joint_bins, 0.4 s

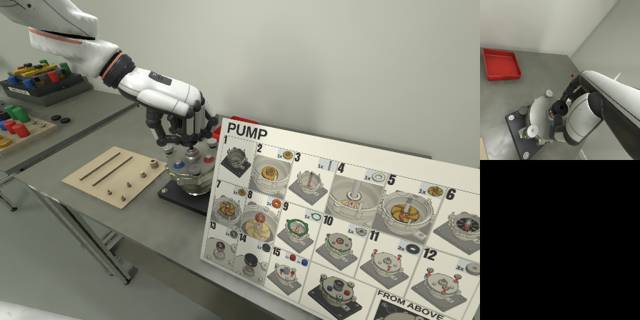R joints -17 10 121 -67 70 100, 541 -3 1022, 2 -5 -100, 31 -95 5, 20, tips 24 37 154, 24 95 156, 9 64 89, -15 61 79, -32 59 72. Torso joints 586. Camera 136 -216 1321, 76 17 -63, 18 -98 -5

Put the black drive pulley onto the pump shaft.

129 128 129 128 127 128 10 128 128 128 128 128 128 128 128 128 128 128 128 128 128 128 128
